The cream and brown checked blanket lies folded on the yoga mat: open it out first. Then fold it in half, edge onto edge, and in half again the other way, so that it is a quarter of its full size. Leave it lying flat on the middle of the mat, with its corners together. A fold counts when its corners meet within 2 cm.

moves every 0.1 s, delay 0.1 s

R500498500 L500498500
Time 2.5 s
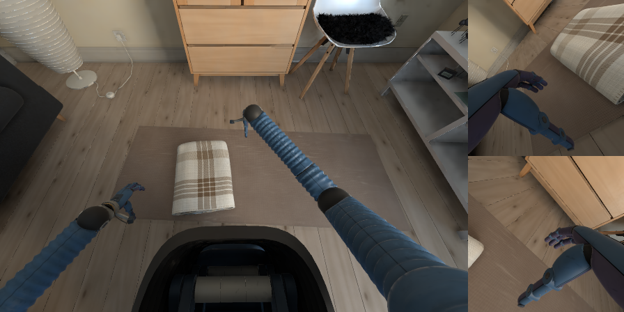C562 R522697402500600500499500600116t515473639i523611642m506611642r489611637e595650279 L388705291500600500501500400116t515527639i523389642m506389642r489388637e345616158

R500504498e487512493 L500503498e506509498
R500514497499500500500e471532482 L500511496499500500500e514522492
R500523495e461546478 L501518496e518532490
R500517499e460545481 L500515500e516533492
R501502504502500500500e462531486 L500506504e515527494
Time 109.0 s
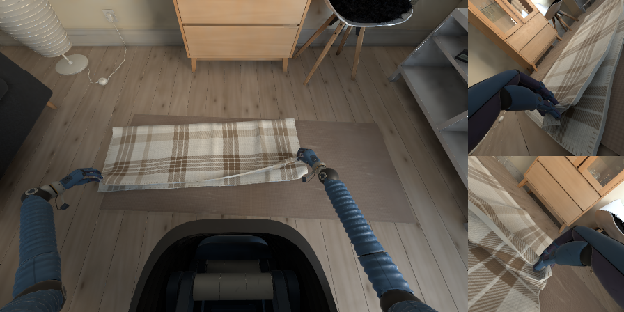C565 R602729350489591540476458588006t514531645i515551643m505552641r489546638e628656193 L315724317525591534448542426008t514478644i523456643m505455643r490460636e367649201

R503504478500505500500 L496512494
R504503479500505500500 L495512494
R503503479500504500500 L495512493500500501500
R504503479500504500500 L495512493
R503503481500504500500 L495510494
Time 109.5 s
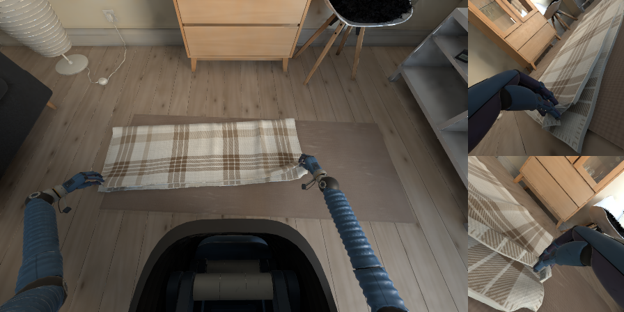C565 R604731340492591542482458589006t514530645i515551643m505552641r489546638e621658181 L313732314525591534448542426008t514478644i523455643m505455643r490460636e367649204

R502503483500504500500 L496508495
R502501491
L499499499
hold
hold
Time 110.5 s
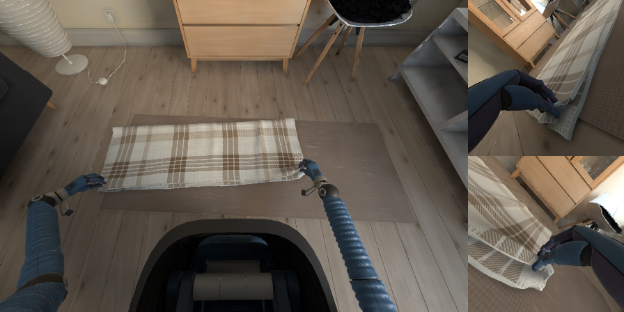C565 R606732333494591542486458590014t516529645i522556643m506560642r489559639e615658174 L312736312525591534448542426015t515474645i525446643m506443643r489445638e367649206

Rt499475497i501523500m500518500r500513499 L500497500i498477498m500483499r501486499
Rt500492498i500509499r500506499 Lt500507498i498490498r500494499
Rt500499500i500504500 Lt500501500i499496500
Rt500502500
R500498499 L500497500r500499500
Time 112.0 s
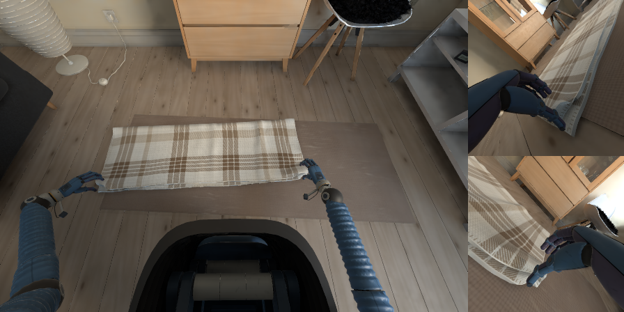C565 R606726326494591542487458590065t515502643i523582643m506582642r489582638e613657167 L309732309524591534447542426063t515498643i523420643m506420642r489420637e365648202

R510490494501491501500e551476502 L497484493
R511494497501490501500 L499484495
R510493498501490501500e570461518 L500484496
R510493497500490501500e574454525 L499485496
R508495497500491501500e563457527 L500488498499500501500
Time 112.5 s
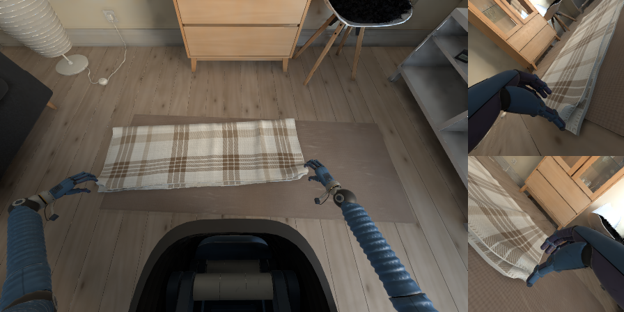C565 R610721323488590542473456586065t515502643i523582643m506582642r489582638e638644168 L308724305524591534447542426063t515498643i523420643m506420642r489420637e364647196

R507497499500492501500e546466526 L501491500
R507499501500494500500e529477521 L503492501
R507498503500495500500e505497508 L503491502
R505499501500495501500e483516493 L503492502500500500500
R505500500500494501500e479519492 L503493502
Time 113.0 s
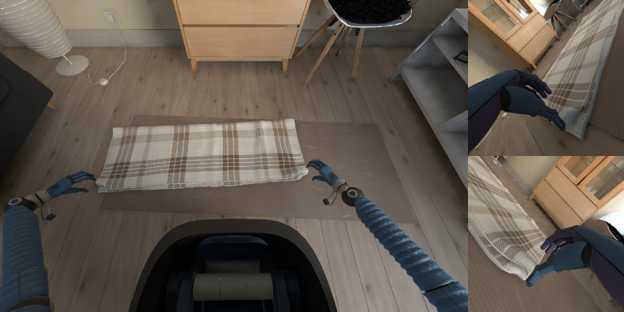C565 R614721323482590540463456582065t515502643i523582643m506582642r489582638e658629178 L309720306523592533447540425063t515498643i523420643m506420642r489420637e364647193

R505499502500494500500 L503492502499500500500
R505498502500494500500 L503491502
R505499501500494501500 L503492502500500501500
R505499502501494501500 L503492502500500501500
R509499504501490500500 L503491502
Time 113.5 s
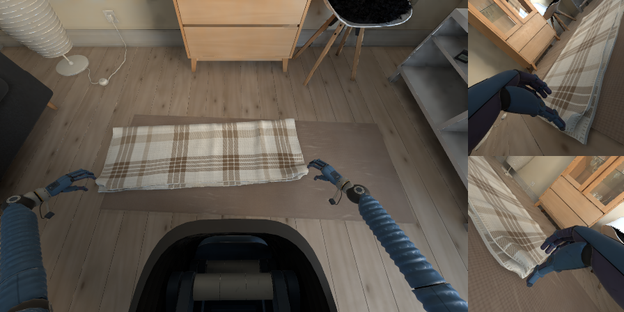C565 R616721324477590538454456577065t515502643i523582643m506582642r489582638e651635176 L310717307523592532447539425063t515498643i523420643m506420642r489420637e364647191

R517501506501481500500 L505487504499500501500
R523501509501474501500 L506487504
R522501510501473502500
R519500508500477501500 L501497501
R514500506500484500500e510496534
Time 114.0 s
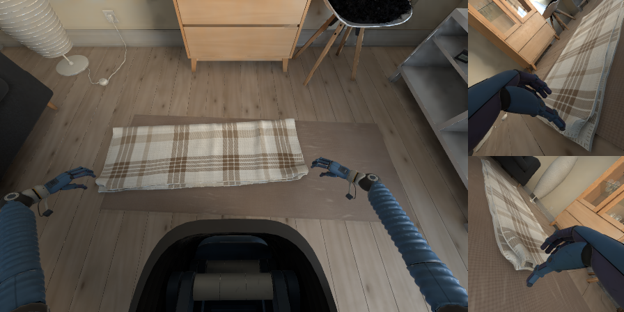C565 R624722327463588529429453553065t515502643i523582643m506582642r489582638e651639189 L312713308522593531446537424063t515498643i523420643m506420642r489420637e364646189

R509499504500490500500
R504499501
hold
hold
hold
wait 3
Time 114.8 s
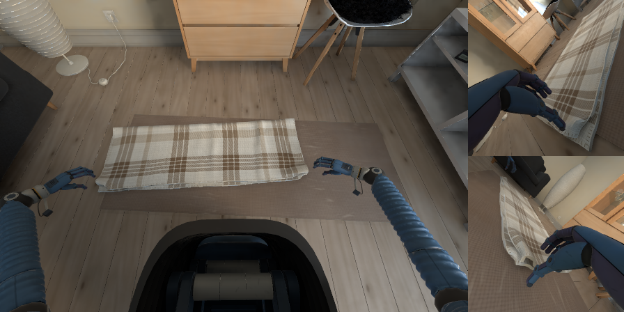C565 R627722328460588524423453544065t515502643i523582643m506582642r489582638e654638199 L312713308522593531446538425063t515498643i523420643m506420642r489420637e364646189

R500499499
hold
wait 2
R497504504501496503500t500503501i500497500m500497500r500497500 L501505498501496499500t500498500i500504500m500503500r500503500
R495511508503491507500t500504501i500495500m500495500r500495500 L502513497503490499500t500495500i500505500m500505500r500505500
R492517511504488510500t500501500i500499500m500499500 L503523496504484498500t500492501i500506500m500505500
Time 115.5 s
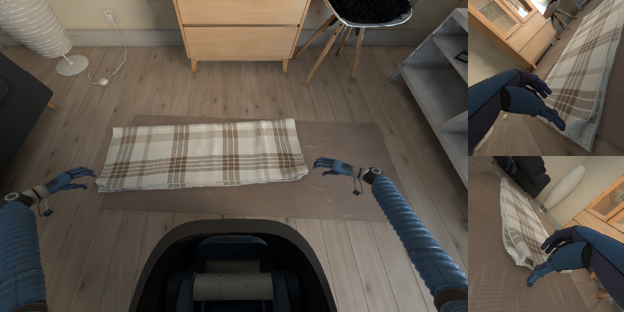C565 R627723329458588523423452542064t515502643i523581643m506581642r489582638e653639201 L312714308522592532448538424062t515498643i523421643m506420642r489420637e365647189

R491518514504487512500t500507501i500496499m500499500 L504527496505481498500t500496501i500505500m500505500r500505500
R491516513504488511500t500500499i500498500m500499500 L504528496506480498500t500495501m500504500r500504500
R491513511503490508500t500503501i500497500 L504525497506482499500t500495501i500504499m500502500
R490512508502494504500t500498500i500500501m500498500 L503521498505486499500t500501500i500501500m500501500r500501500
R489510506501497502500i500501500 L502517500503490499500t500500499
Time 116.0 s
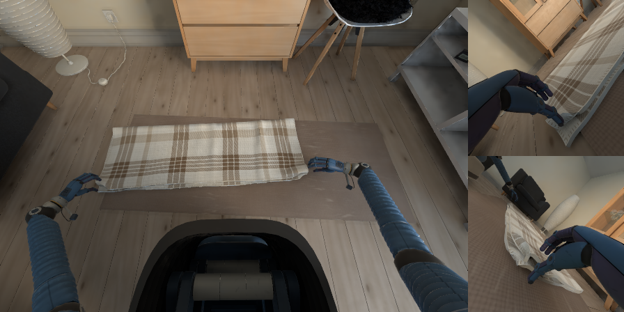C565 R621732334438576519427435521055t515507644i523576642m506578642r489578638e641647223 L314728307513588545476547415046t515489645i523429642m506428642r489427637e383657186

R487508503i500501500 L502515503502494500500t500496500i500503499m500502499
R485504502 L501513505501497501500t500501499i500499500m500501500
R482501502 L499508510t500499500i501500500
R479499502e496503498 L499503515t500502500i500498501
R478499501e496503497 L499499518i500499500
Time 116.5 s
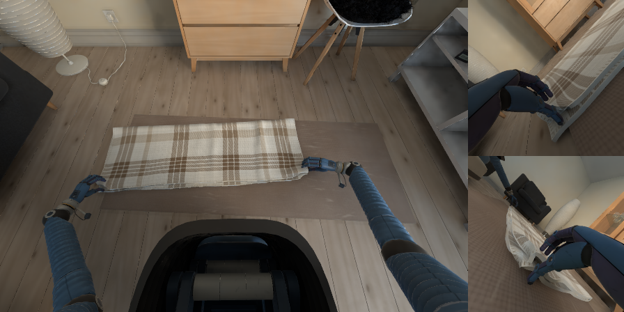C565 R614736336436575517428433519056t515506644i523577642m506577642r489578638e636649228 L314736310508587549485550415045t515489644i523429642m506429642r489428637e389661190

R480498501500500500500e495505497 L499499517
R480499500 L499498517
R483498501 L500499515
R489498501 L500498510500499500500
Rt501501499
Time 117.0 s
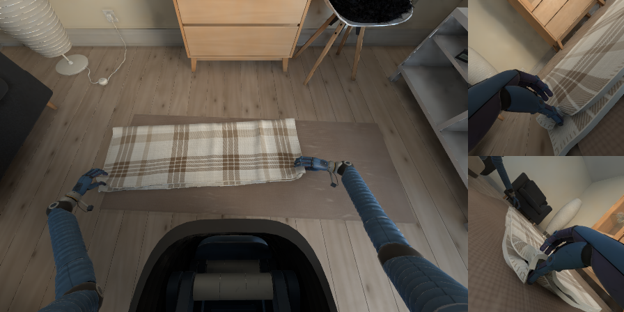C565 R603736337436575517428434519056t515505644i523577642m506577642r489578638e634651225 L313736319508587549485550415046t515489644i523428642m506429642r489428637e387661198

Lt500499500
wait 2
R500498500
L500499500
R500497500t500497499 Lt500499499
Rt499497499
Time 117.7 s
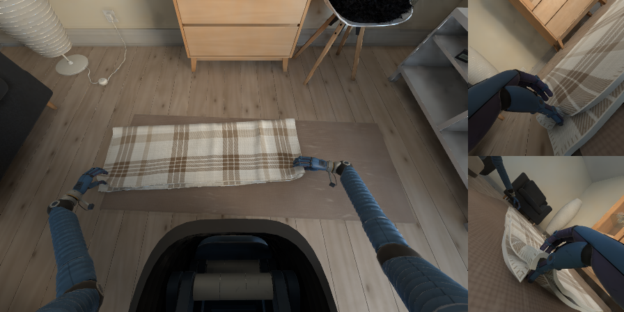C565 R602736337436575517428433519054t515508644i523577642m506577642r489578638e634652225 L313736319508587549486550414046t515489644i523428642m506429642r489428637e387661198

hold
Rt499497499
hold
Rt500497499 Lt500503499
hold
R500499500 Lt500504499
R500499498500501500500 L499495496499499500500
R502498494500503501500 L497490490495497500500t500504499
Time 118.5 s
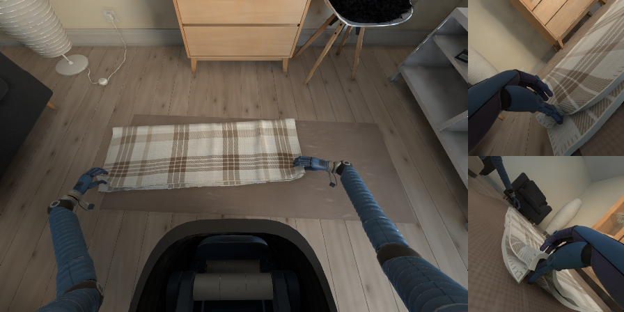C565 R602736337436575517428433519056t515506644i523577642m506577642r489578638e634652225 L313736319508587549486550414044t515487644i523428642m506429642r489428637e387661198

R503498491500505501500 L496486489491492499500
R503498490501505501500 L495482495488486499500t499502500
R503499490501505501500 L495482500487481499500t499501500
R504499491501506501500 L495482503486479499500
R505499491500506501500t500499500 L496485504486478497500
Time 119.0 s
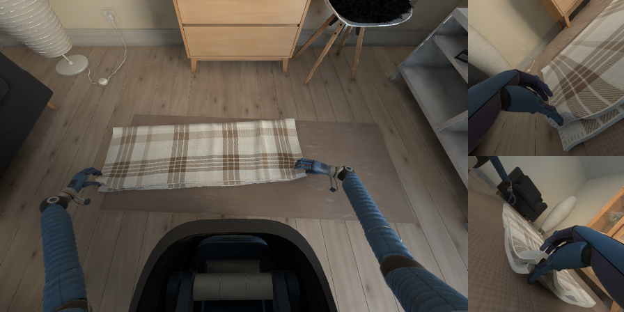C565 R604736333436574523431432525056t515506644i523577642m506577642r489578638e634652217 L310730315500595531508531405046t515489644i523428642m506429642r489428637e385658187

R504498492500506501500t500499500 L494487506487477495500e513509517
R505499492501506500500t500501500 L493491506487476493500
R505499493501507500500t500501500 L492495507488475492500
R506498493500507501500 L491497508488476491500
R506498493500506501500e500500486 L491500508488476490500
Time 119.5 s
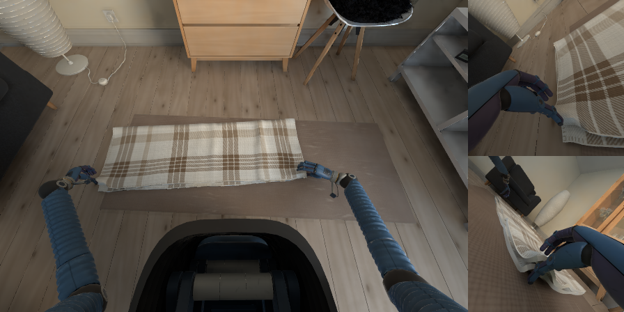C565 R606736329439573531435432533055t515506644i523577642m506577642r489578638e633653207 L307725318504600509550506414046t515489644i523428642m506429642r489428637e390662195

R507498493501506501500e501499488 L492502508489476489500
R507499493501505500500e499500488 L492503508490477488500
R506499493501505500500 L491503509490477488500
R507498494500504500500 L490505508490477488500
R508498493500504500500 L491505508490477488500
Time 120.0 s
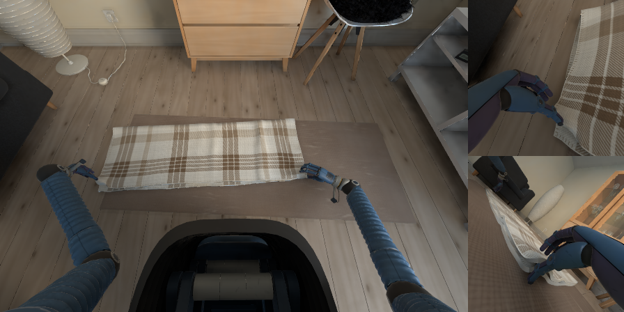C565 R610736326442572537439431538055t515506644i523577642m506577642r489578638e633653199 L303727321524597496580477444046t515489644i523428642m506429642r489428637e393663219

R508498494500504500500 L491505508490477488500
R508499493500503500500 L492505507491478489500
R508498493501503500500 L493504506492480490500
R508498493501503500500 L494502505493484492500
R507499494500503500500 L496500504495490494500
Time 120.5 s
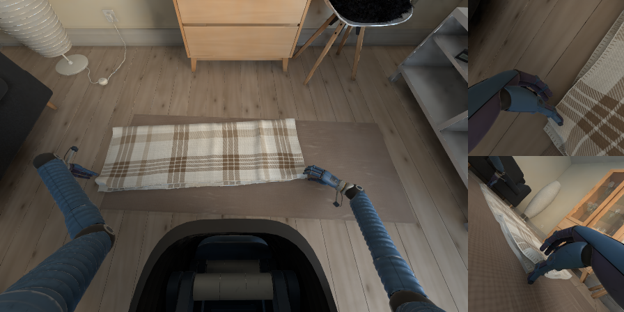C565 R615735322444572541441431542055t515506644i523577642m506577642r489578638e633653193 L299730325546589495587454485046t515489644i523428642m506429642r489428637e387656239

R506499495 L498500502497494497500
R503499497500501501500
hold
hold
hold
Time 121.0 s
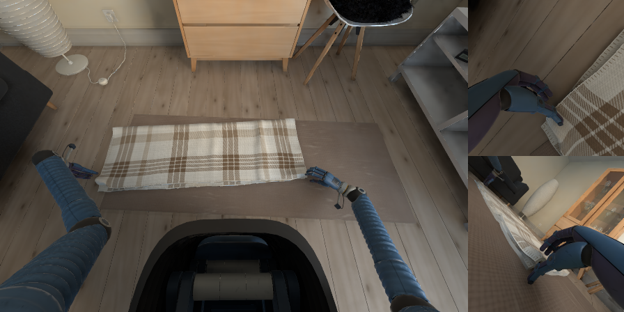C565 R617735321445572542443430544055t515506644i523577642m506577642r489578638e633653191 L298731325550587496586450493046t515489644i523428642m506429642r489428637e384653245

R499497500498501497500 L502505496500500497500
R498495500495502494500 L505511492500500494500
R497493501492502491500 L507512491500500494500
R497492501490503489500e524482491 L509509492500500495500
R496491501490504487500e530477493 L511505495499500496500
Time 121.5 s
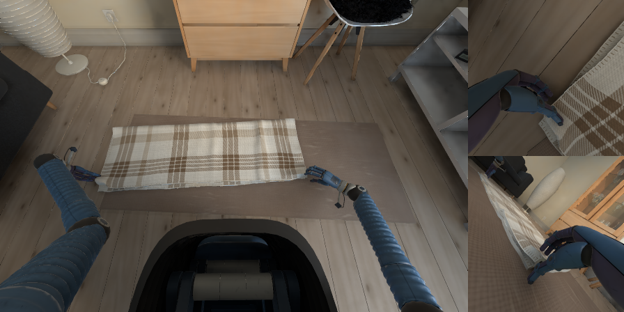C565 R616734321454581537438441551055t515506644i523577642m506577642r489578638e637650188 L301735323556583496583444493046t515489644i523428642m506429642r489428637e383652245

R495491501489504487500 L512501498500500497500
R495490502488504486500 L512498500500500498500
R496491502487504486500 L512498499500500498500
R495491502488504487500 L512498500
R495493502489503488500 L512499499500500499500
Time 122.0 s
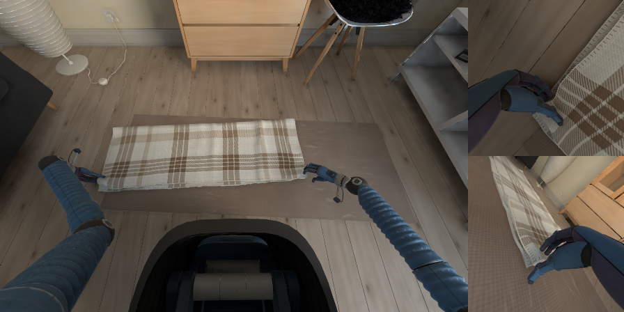C565 R615732321479596519431472566055t515506644i523577642m506577642r489578638e656634189 L308736322560580495580440494046t515489644i523428642m506429642r489428637e386654244

R496496502491503490500 L510499496500499499500
R498499502493503492500 L507498493
R498503502495502495500 L505498491500499500500
R499505503497501497500 L503499490500498500500i500501500
R498508503498501498500 L501499490500498501500
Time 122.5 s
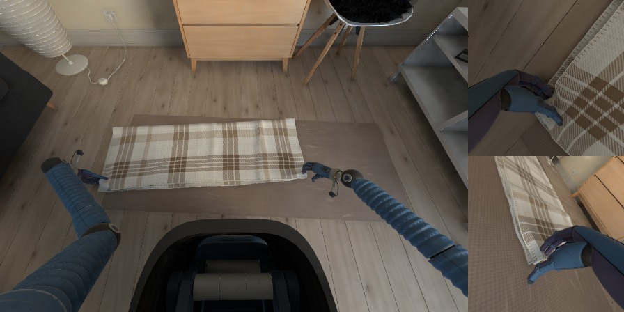C565 R614732321495600506431492572055t515506644i523577642m506577642r489578638e667623201 L312736318560580496580440495046t515489644i523428642m506429642r489428637e391657240

R498508503498502498500 L500498490500498501500
R498508503 L500498490500498501500
R498508503499501498500 L500499491
R499505501 L500499494500499501500
hold
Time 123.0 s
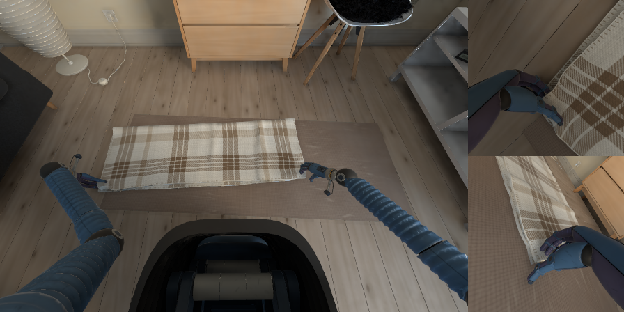C565 R613737323498600503433496574055t515506644i523577642m506577642r489578638e664627203 L312736314559581498581441498045t515489644i523429642m506429642r489428637e393660236

R500498500500500500500
R500498500
R500497500t500498500i500501500m500501500r500501500 Lt500498500i500502500m500502500r500502500
R501489500t500495499i500505500m500505500r500505500 L500499500500500499500t500495500i500505500m500505500r500505500
R503480500t500494499i500506500m500506500r500506500 L499499500500500498500
R504474501t500495499m500505500 L498499500500500498500t500495500i500505500m500505500r500505500
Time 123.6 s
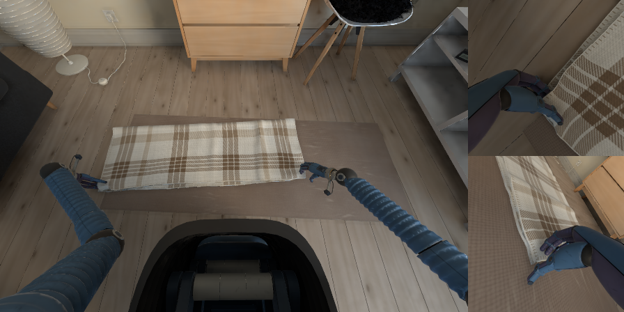C565 R614736323498600503433497574059t515505643i523578642m506578642r489579638e665626203 L312736313559581498581441498041t515487644i523431642m506431642r489430637e393660235

R503473502 L498500499500500498500t500495500i500505500m500505500r500505500
R504475508 L498500499500500498500t500495500i500505500m500505500r500505500
R504478515501500501500 L498499500500500498500t500495500i500505500m500505500r500505500
R504481524501499502500 L499499500500500498500t500495500i500505500m500505500r500505500
R504485532501499502500 L499499500500500498500t500495500i500505500m500505500r500505500
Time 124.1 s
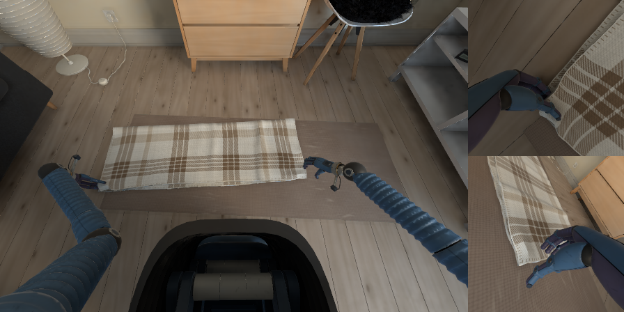C565 R616723326498600504433496574067t515500643i523583642m506583642r489583638e669620204 L311737313562578498578438498025t515479644i523439642m506439642r489437637e391659237

R504488541502499502500 L498500500500500498500t500495500i500505500m500505500r500505500
R504489546503499502500 L498500500500500498500t500495500i500505500m500505500r500505500
R503489549503499502500 L499500499500500498500t500495500i500505500m500505500r500505500
R503491550503499502500 L498499499501500498500i500505500m500505500r500505500
R501494551503499502500 L498499500501500498500t500496500i500506500m500505500r500505500
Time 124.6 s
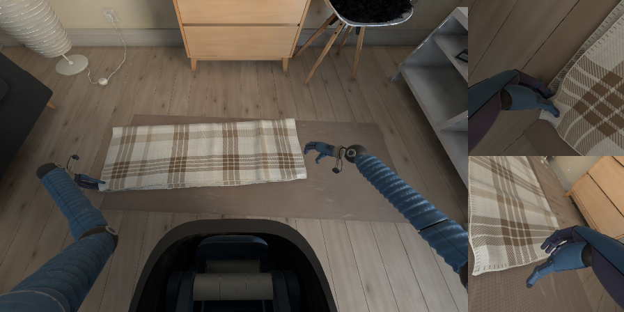C565 R618718348494600507431491572068t515500643i523583642m506583642r489584638e664626218 L310737313565576498576435498011t515472644i523446642m506447642r489445637e389657238

R499497550 L498499500500500498500i500506500m500505500r500505500
R497499550502500501500 Lt500496499i500507499m500506499r500505500
R496502551502500501500 L499498500t500501500i499508499m500506499r500505500
R494505550502500501500 L497499500i499506499m500506499r500505500
R492507549e468507549 L494498501i499502499m500506499r500505500
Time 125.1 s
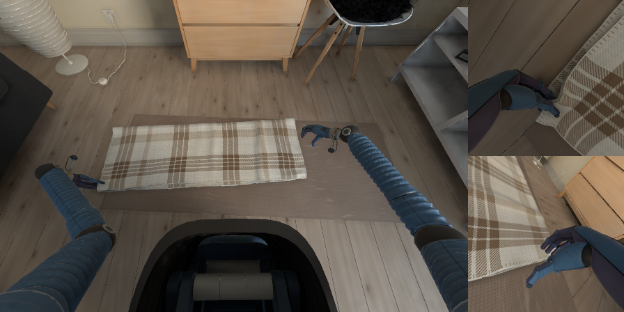C565 R617717376490599510431486571068t515500643i523583642m506583642r489584638e651634240 L310737313567574498574433498006t515473644i524452643m506452643r489453638e387656239

R491508548501500500500 L491498502t500494500i499504498m499501499
R491508547502500500500 L490498502t501489500i498506497m499501498
R492509540 L490498501t501486499i498508496m499502497
R494507534501500500500 L491498501t501487500
R495503525 L493497501
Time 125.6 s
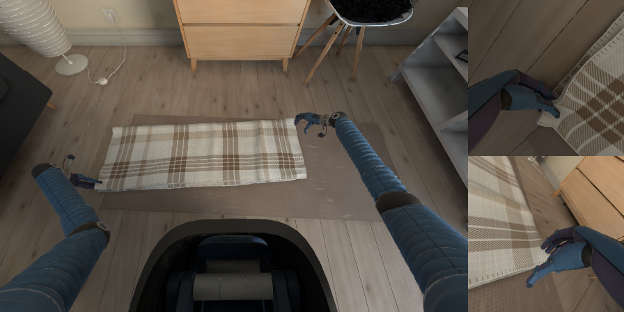C566 R613723401488599512431483570068t515500643i523583642m506583642r489584638e633636265 L305737313567574498574433498006t515474644i523453643m506453643r489458638e383653241

R496502517 L496498500m500504498
R499501508 L498498500
hold
hold
hold
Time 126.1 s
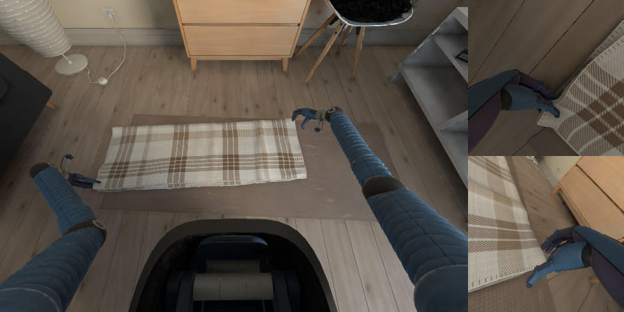C566 R611725410488599512431483570068t515500643i523583642m506583642r489584638e626634275 L303738314567574498574433498005t515474644i524453643m506453642r489458638e381652242

hold
L500497500
L500496500
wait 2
R500499499
hold
